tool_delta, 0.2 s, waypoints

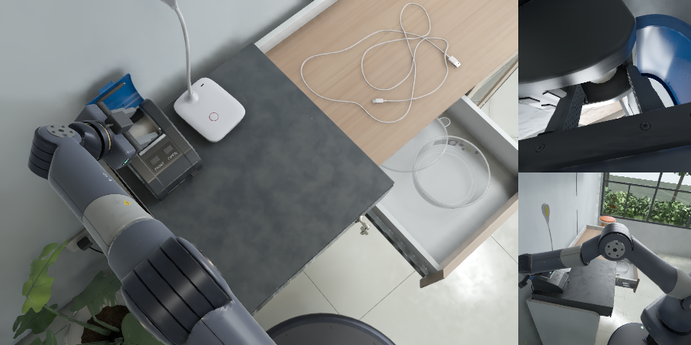R -221 906 412, 37 76 54, -66 -20 72, 52. Camera 1833, 1 94 33, 100 -1 0

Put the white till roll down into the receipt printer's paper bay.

R491500484499500501494
